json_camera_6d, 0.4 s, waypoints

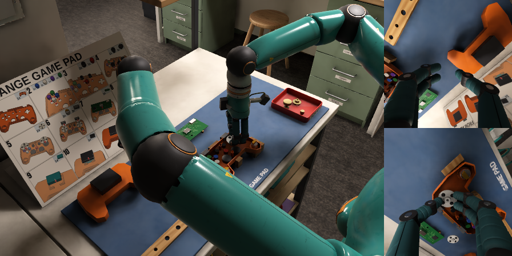R 117 21 981, 1 75 66, 21 65 -74, 19, tips 0 -19 146, 12 18 146, -12 18 147. L -115 67 866, 0 75 66, -100 -3 4, 27, tips 0 23 146, 12 -21 147, -12 -22 147. Base. Camera 720, 0 -75 -66
{"right": {"position": [0.117, 0.021, 0.981], "rotation": [0.978, -0.141, 0.151, 0.207, 0.645, -0.735], "gripper": 0.019, "thumb": [0.000, -0.019, 0.146], "index": [0.012, 0.018, 0.146], "middle": [-0.012, 0.018, 0.147]}, "left": {"position": [-0.115, 0.067, 0.866], "rotation": [-0.052, 0.660, -0.750, -0.999, -0.034, 0.039], "gripper": 0.027, "thumb": [0.000, 0.023, 0.146], "index": [0.012, -0.021, 0.147], "middle": [-0.012, -0.022, 0.147]}, "base": [0.000, 0.000, 0.000]}

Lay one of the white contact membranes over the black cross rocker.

{"right": {"position": [0.118, 0.006, 0.973], "rotation": [0.977, -0.144, 0.155, 0.211, 0.645, -0.735], "gripper": 0.024, "thumb": [0.000, -0.021, 0.145], "index": [0.012, 0.020, 0.146], "middle": [-0.012, 0.019, 0.146]}, "left": {"position": [-0.061, 0.034, 0.917], "rotation": [-0.052, 0.660, -0.750, -0.999, -0.035, 0.039], "gripper": 0.027, "thumb": [0.000, 0.023, 0.146], "index": [0.012, -0.021, 0.147], "middle": [-0.012, -0.022, 0.146]}, "base": [0.000, 0.000, 0.000]}
